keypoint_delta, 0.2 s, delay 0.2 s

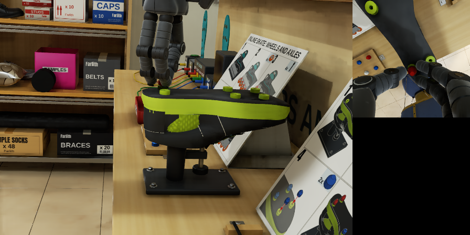R -15 146 854, -1 100 -1, -39 -1 -92, 15, tips 0 -20 176, 15 18 178, -15 18 178. Base. Camera 359, 2 26 97, 100 -7 0

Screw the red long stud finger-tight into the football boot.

R498500500470499505530500497t500500500i500500500m500500500 B500500500
